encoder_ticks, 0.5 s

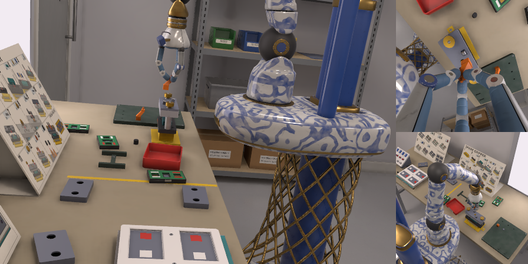R joints 8 4 -4 133 -1 42 53, 360 -70 192, 0 -2 -100, 42 -91 2, 9, tips 0 -11 147, 9 6 146, -13 8 147. Torso joints 577. Base. Camera 570 1261 426, -22 -93 -29, -97 20 12
2144,2098,2002,3563,2036,2528,2656,9,0,-11,147,9,6,146,-13,8,147,577,0,0,2048

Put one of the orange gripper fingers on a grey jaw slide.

2138,2099,2008,3569,2041,2524,2664,0,-1,-5,144,8,5,145,-6,1,143,577,0,0,2048
